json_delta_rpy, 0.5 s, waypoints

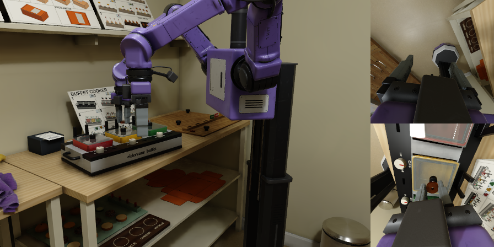R 493 -216 161, 0 0 -100, 81 -58 0, 31. L 441 340 270, 0 0 -100, 0 -100 0, 94. Base. Camera 478 1140 472, -19 -95 -24, -98 19 1

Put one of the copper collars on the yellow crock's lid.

{"right": {"position": {"x": 2.8, "y": 0.7, "z": -14.2}, "rotation": {"roll": 0.4, "pitch": 0.2, "yaw": -0.5}, "grip": 0.22}, "left": {"position": {"x": -0.2, "y": 0.0, "z": 0.0}}}
